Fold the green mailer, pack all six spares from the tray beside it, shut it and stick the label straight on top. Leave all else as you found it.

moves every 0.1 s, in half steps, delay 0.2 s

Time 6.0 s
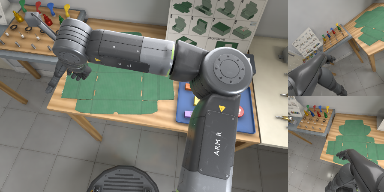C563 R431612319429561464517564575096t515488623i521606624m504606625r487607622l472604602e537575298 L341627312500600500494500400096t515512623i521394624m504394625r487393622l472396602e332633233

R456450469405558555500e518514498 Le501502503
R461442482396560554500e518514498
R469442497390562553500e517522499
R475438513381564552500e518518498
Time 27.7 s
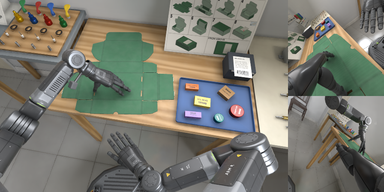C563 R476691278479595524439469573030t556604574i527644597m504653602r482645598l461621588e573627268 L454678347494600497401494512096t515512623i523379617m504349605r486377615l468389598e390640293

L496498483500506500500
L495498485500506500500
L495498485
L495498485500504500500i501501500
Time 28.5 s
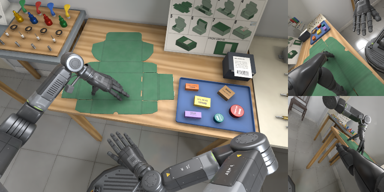C563 R476691278479595524439469573030t556604574i527644597m504653602r482645598l461621588e573627268 L452678343494600497402494519096t515512623i523380617m504349605r486377615l468389598e388642291

Li499502501
Li498505503
Li498506503
Li498506503
R502496504e509498489 L496492500i499502501
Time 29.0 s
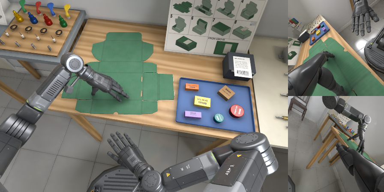C563 R476691278479595524439469573030t556604574i527644597m504653602r482645598l461621588e573627268 L452678342494600497402495520096t515512623i522382619m504349605r486377615l468389598e388642291

R511490512498500499500e520492480 L493482503i500501501
R521484523497502498500l500499501 L490468508i501498499
R529476536495502497500l499502497 L488458511i501495498
R537472545494502494500 L481460514502494501500
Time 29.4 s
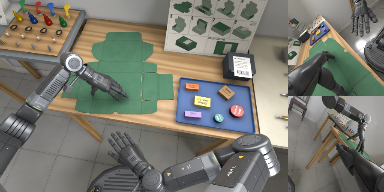C563 R478690279480595523439470573030t556604574i527644597m504653602r482645598l461621588e577625266 L452676342494600497402495520096t515512623i521385620m504349605r486377615l468389598e387641292

R542472549493502493500 L474474514501486503500
R546472551493504493500 L467488514502478504500
R547470552493504493500 L460492514502476504500
R546470554493504493500 L451494513504476505500
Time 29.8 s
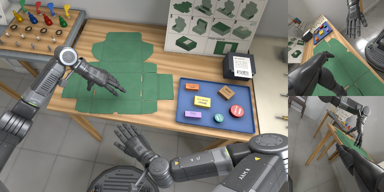C563 R486686288484597519439475575030t556604574i527644597m504653602r482645598l460621588e582613264 L448670345493600497401493514096t515512623i522380618m504349605r486377615l468389598e385639293

R544468554493506493500e522448481 L444494514504476505500
R544466554488508492500 L444494514504474505500
R542462553485512490500 L443494515502474504500
R545460553483514489500e504448500 L440496516502476504500
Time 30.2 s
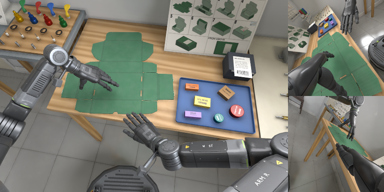C563 R495680298489598514441482578030t556604574i527644597m504653602r482645597l460621588e586602261 L438669349490599498401490497096t515512623i522380617m504349605r486377615l468389598e378638290

R546460551482516488500 L439494518502476504500
R546462551482516488500e500458500 L439496518504476505500
R545460553482516488500e495462504 L437492516504474505500
R542464553482516488500 L436494514504476505500
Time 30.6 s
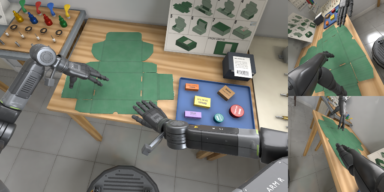C563 R505673308496600503448496585030t556604574i527644597m504653602r482645598l460621588e587592261 L427668353488599497403487480096t515512623i522380617m504349605r486377615l468389598e371638288

R540468552482516488500 L439498513502476504500
R538472555482516488500l500499501 L441498517504476505500
R536478559482516488500l500502497 L443498518504474505500
R531484563480516490500 L448496519504476505500
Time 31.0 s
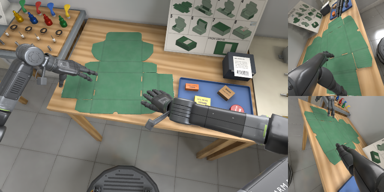C563 R514667318503599490457510590030t556604574i527644597m504653602r482645597l460621588e585585264 L415668356485599497408485464096t515512623i522380617m504349605r486377615l468389598e366637285

R528488568479514491500 L455496518502476504500
R526492574481514493500 L461496520504476505500
R524496580483514494500 L468498520504476505500
R523498582483514494500e447498556 L476498523504476505500
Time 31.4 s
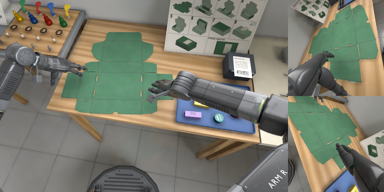C563 R520664331508597476468526591030t556604574i527644597m504653602r482645597l461621588e578582272 L405668360483598497416484448096t515512623i522380617m504349605r486377615l468389598e362636283

R519500577481514493500 L482496524502476504500
R513504565485512493500 L491504525503480502500
R506512547491508496500 L495516526
R503524528 L500526522502498501500
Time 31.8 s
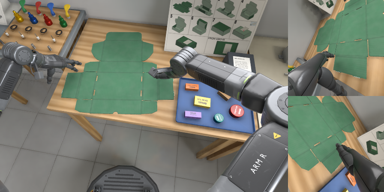C563 R525664346509592462478539589030t556604574i527644597m504653602r482645597l461621588e568583283 L400668365481598495426482435096t515512623i522380617m504349605r486377615l468389598e363636285

R502530516 L502524516
R502526508 L502520511
R499520502 L501518503
R499512497 L499514497
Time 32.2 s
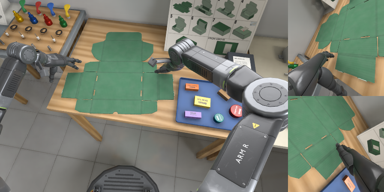C563 R526669352509591459480542589030t556604574i527644597m504653602r482645597l461621588e564587287 L400672370481598496428483433096t515512623i522380617m504349605r486377615l468389598e366636286

R498510496 L499510494
R499506494 L500506496
R499502497
hold
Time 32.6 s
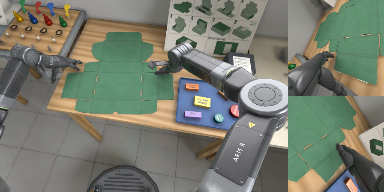C563 R525672352509591459480542589030t556604574i527644597m504653602r482645597l461621588e564588287 L400675370480598496428483433096t515512623i522380617m504349605r486377615l468389598e366637285

Rm501500500
Rl500499501
Rl499502497
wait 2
R500498496
hold
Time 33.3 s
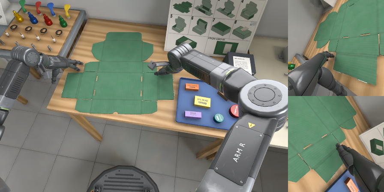C563 R525672352509591460480541589030t556604574i527644597m504653602r482645597l460621588e564588287 L400676370480598496428483433096t515512623i522380617m504349605r486377615l468389597e366638285

Rl500502497
Rm501500500
hold
L499498497
R500498493 L499498494
R500498486 L499498490
R499500480m500500501 L499498487
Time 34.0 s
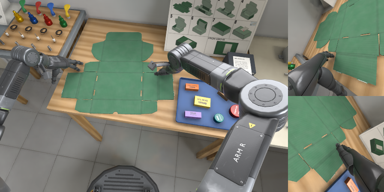C563 R525672351509591460480541589030t556604574i527644597m505654601r482645597l461620588e564588287 L400676370480598496428483433096t515512623i522380617m504349605r486377615l468389598e366638285

R497500479500502500500e503488495 L499498487500502500500
R496498476 L497498486
R494496472498502499500m500499501 L495496485500502500500i501500500
R495500471498502499500m500499501 L496500483500502500500
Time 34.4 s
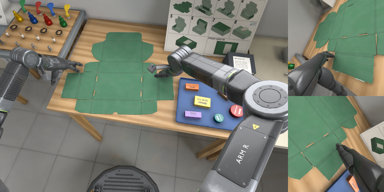C563 R525672348509591460481541589031t556604574i527644597m504655601r482645597l461620588e566586285 L400676368480598496427483433096t515512623i522380617m504349605r486377615l468389597e364637283

R495498471500504500500 L496498483500504500500
R496498473 L498498484i501504502
R496498476m501499501 L499498487i501506504
Rm501500499 Li501506504
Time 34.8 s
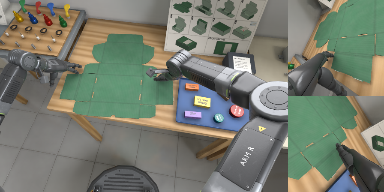C563 R524672343508591460483541590030t556604574i527644597m504653603r482645597l461621588e568585283 L399676365480598497426483435096t515512623i523380617m504349605r486377615l468389598e362638281

L499500494i500506504
L499500497i500503502
Rm500501497 Li500499500
Rm500502497 Li500496498
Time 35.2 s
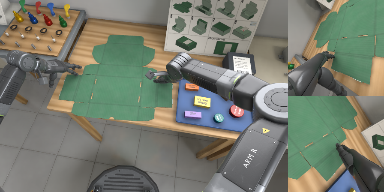C563 R524672341508591460483541590029t556604574i527644597m505652604r482645597l461621588e569585282 L399676364481598497426484435096t515512623i523383619m504349605r486377615l468389598e362638281

Rm500502496 L498498499i499494496
Rm500502496 L496494502i499494496
Rm500503494 L496492507i500494496
Rm500504493 L499492513i500494496
Rm500504492 L502496516i501497498
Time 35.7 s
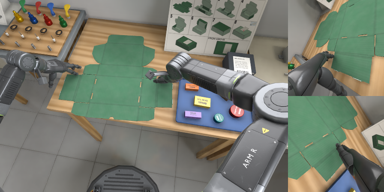C563 R524672341508591460483541590029t556604574i527644597m505652604r482645597l461621588e569585282 L398675364481598497426483435096t515512623i522380617m504349605r486377615l468389598e362638281

Rm500505491 L505502515i501501501
Rm500503494 L502506508
Rm500498503 L502506501
Rm500495507 L499504494
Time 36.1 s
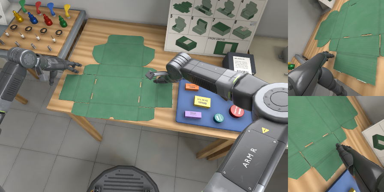C563 R524673341508591459483541589032t556604574i527644597m505657595r482645597l461621588e569585282 L399676367480598496426483435096t515512623i523379617m504349605r486377615l468389598e364637283

Rm500498504 L499502490
Rm500499502l500499500 L499500490i500501500
Li500502501
Rl499502497 Li500503502
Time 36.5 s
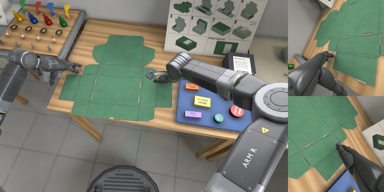C563 R524672341508591459483541589030t556604574i527644597m505654600r482645597l461620589e569585282 L399676366481598497426483435096t515512623i523379617m504349605r486377615l468389598e364638282

Rl499504495 Li500503502
Li500504502
R500498496 Li501504502
R500498493 L496500495
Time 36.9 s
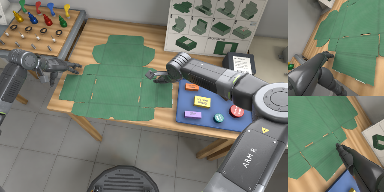C563 R524672341508591459483541589030t556604574i527644597m505654601r482645597l461620589e569585282 L399676366481598497426483435096t515512623i522380618m504349605r486377615l468389597e363638282

R498500489500502500500 L495500492499502502500i501501501
R496500483m500499501 L496500488i501500500
R495498478 L497500486i501500500
R497498472498502499500 L496500483500502500500
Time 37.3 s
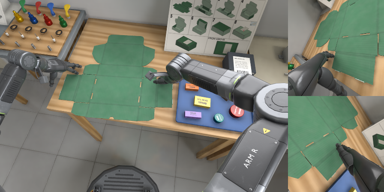C563 R523673339507591460484541590030t556604574i527644597m504654601r482645597l461620589e569585282 L398676365480598497426483435096t515512623i523380617m504349605r486377615l468389598e363638282

R496496469m500499502 L498500482500504500500
R496498469500502500500 L497500479i501503502
R495498471500502500500m500498503 L497500479i501505503
R494500472m500499500 L499500480499502502500i501506503
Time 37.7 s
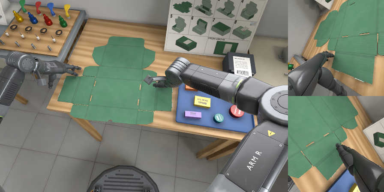C563 R522672334507591459485541590030t556604574i527644597m504654601r482645597l461620589e572584280 L398677362481598497425483436096t515512623i523379617m504349605r486377615l468389597e360639279

R493500474499502502500m500499501 L499500483i500506503
R496500483499502502500 L499500487
R498498492m501498502 Li501503502
hold
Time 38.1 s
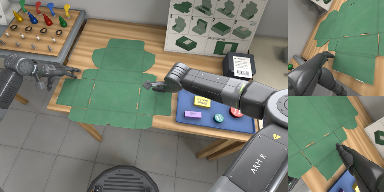C563 R521673330506591459486541590031t556604574i527644597m504655600r482645597l461620588e573584278 L397676359480598498424483437096t515512623i522381618m504349605r486377615l468389597e359640277

Rm501497503 Li502502501
Li502500500
R499498494 L499502494i502498499
R499498487 L499502487499502502500i503494496
R498498477 L498500482i503494496
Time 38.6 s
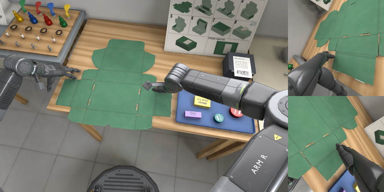C563 R521672330506591459486541590030t556604574i527644597m504653602r482645597l461621588e573584278 L397676359480598498424483437096t515512623i523382619m504349605r486377615l468389598e359640277

R498498473498502499500 L497500479i503494496
R496498469m500499502 L497498479498504499500i502494496
R496498466500502500500 L498498477i501494496
R493500462500502500500 L496498476500504500500i499497498
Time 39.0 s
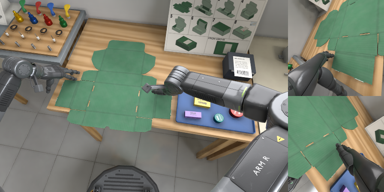C563 R521672326506591459486541590030t556604574i527644597m505653602r482645597l461621588e575583276 L397677357480598498424483437096t515512623i524377616m504349605r486377615l468389598e357640275

R493500462500504500500m501500500 L497498475i497502501
R493500462 L495496475500502500500i497508505
R493500462498502499500 L496498473500504500500i498512507
R492500464498502499500e512516489 L495500475i500511506
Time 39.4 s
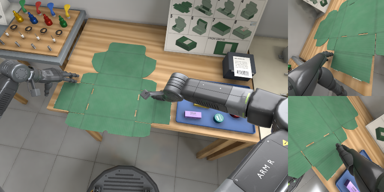C563 R519672319505591459489541591030t556604574i527644597m505654602r482645597l460621588e577583273 L396677352480598498422483439096t515512623i522374614m504349605r486377615l468389597e353640271

R492500464m499499500 L496500473499504502500i502509505
R493500462499504502500 L495500475i504506504
R494498465m499497502 L496500476i505506503
R493496470m500497503l500499500 L497502479499502502500i505501501
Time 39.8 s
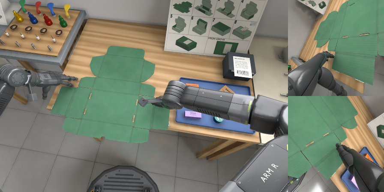C563 R518673312505591459490541591030t556604574i527644597m504654601r482645597l460621588e580586271 L395676347480598499421483441096t515512623i521383619m504349605r486377615l468389597e350640267

R495498475m500499502 L496502481i504496498
R496498481498502499500l500503497 L497502486497502501500i502494497
R498500484m500499502l499504495 L499502490i500494496
L500500493i497494496
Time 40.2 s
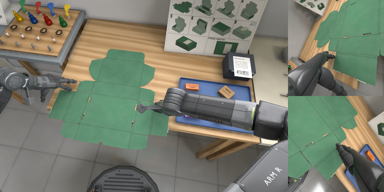C563 R516672307504591459491541591030t556604574i527644597m504653602r482645597l461618591e581586269 L394676344480598499420483442096t515512623i525382619m504349605r486377615l468389598e349640265

Rm501497503 L500500496i496494496
Li496494496
Li497494496
Li500497497
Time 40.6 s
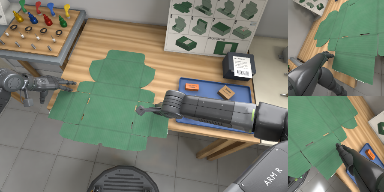C563 R516672306504591459492541591030t556604574i527644597m504653602r482645597l461620588e581586269 L394677343480598498420483442096t515512623i521377616m504349605r486377615l468389598e348640265

Li502504502
Li503506504
L501496498i503503502
Li504499499
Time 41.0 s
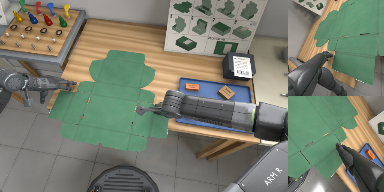C563 R516672306504591459492541591030t556604574i527644597m504653602r482645597l461620588e581586269 L394677343480598498420483442096t515512623i521378616m504349605r486377615l468389598e348640265

Li505496497
Li504494496
hold
Li500494496
R499496497 L501496498i497494496
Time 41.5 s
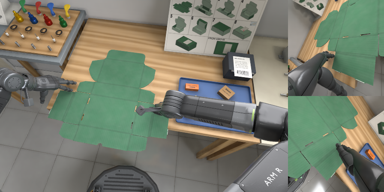C563 R516672306504591459492541591030t556604574i527644597m504653602r482645597l461620588e581586269 L394676343480598498420483442096t515512623i525379617m504349605r486377615l468389598e348640265

R500482500 L502480504i495494495
R502468504 L502464508i496499499
R502464511503496502500m500501500 L505462508501502498500i499505503
R500472514507490504500m500502498 L511472502499504497500i501505503
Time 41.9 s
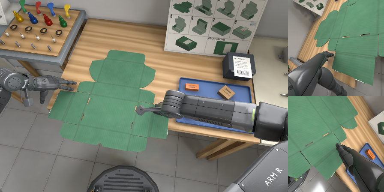C563 R516671306504591458492542590029t556604574i527644597m505651604r482645597l460621588e581585269 L394675343480598498420483442096t515512623i522374613m504349605r486377615l468389598e349639266

R501482517510482507500 L527486491499506494500
R503490521513478509500 L543492485497508493500i501499499
R506496523515476510500m500499500 L560498477497510493500
R508500524515474510500m500499500 L573498471497510493500
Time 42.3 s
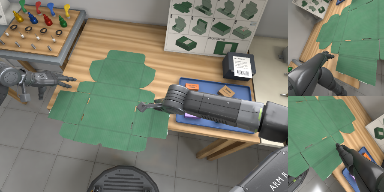C563 R516666309505593463483537591029t556604574i527644597m505651605r482645597l460621588e583584266 L398670343483598498418484445096t515512623i522383619m504349605r486377615l468389598e350639268

R510500525515474510500m500504495 L583500463498508492500i501496498
R510500528514474511500 L591500459497508491500
R513502532514474511500 L595500456497508491500
R516504534515474510500 L598500456495508492500
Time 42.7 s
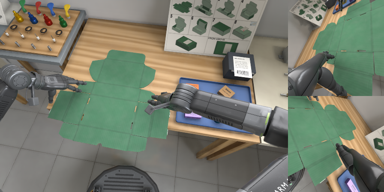C563 R518666315504596474465526590028t556604574i527644597m505649608r482645597l460621588e586586262 L412670337487599497414488450096t515512623i522382619m504349605r486377615l468389598e354643269

R518506535515476510500m500499500 L596500455497508493500
R518508535515476510500m500503496 L591500454498508492500
R520510539515474510500 L587500454497508491500
R522512540515474510500 L580502454497508491500
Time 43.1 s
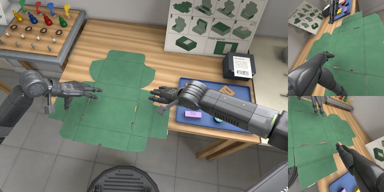C563 R521667322501599483448515584027t556604574i527644597m505649608r482645597l460621588e587589260 L431671329492600495411491455096t515512623i523380617m504349605r486377615l468389597e362648272

R524514544515474510500l500499500 L567508460499506494500
R526518545515474510500 L552518464499504497500
R527520546515474510500m500499500l500503497 L536520473
R526522548515476510500m500503496 L522520481
